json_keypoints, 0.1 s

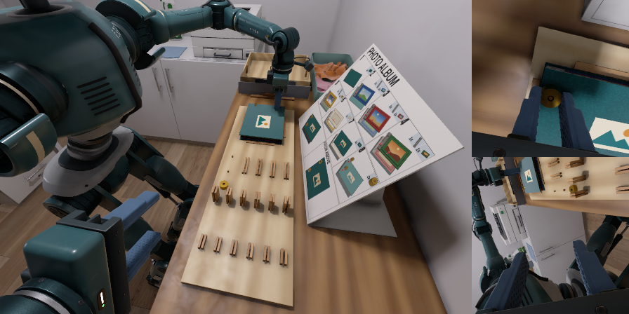R 333 -277 1064, 0 89 -47, 0 -47 -89, 51. L 479 308 902, 0 0 -100, 1 -100 0, 21. Base. Camera 476 -388 1316, -15 69 -71, 98 20 -2
{"right": {"points": [332.9, -382.9, 1119.9, 332.7, -260.3, 1095.2, 332.9, -293.2, 1032.8]}, "left": {"points": [479.1, 308.2, 1021.6, 479.3, 287.6, 901.6, 479.0, 328.6, 901.6]}, "base": [0.0, 0.0, 0.000]}

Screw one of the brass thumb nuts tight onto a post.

{"right": {"points": [332.8, -382.9, 1119.9, 332.6, -260.3, 1095.3, 332.8, -293.1, 1032.9]}, "left": {"points": [479.0, 308.1, 1021.5, 479.2, 290.6, 901.5, 479.2, 325.3, 901.5]}, "base": [0.2, 0.0, 0.000]}
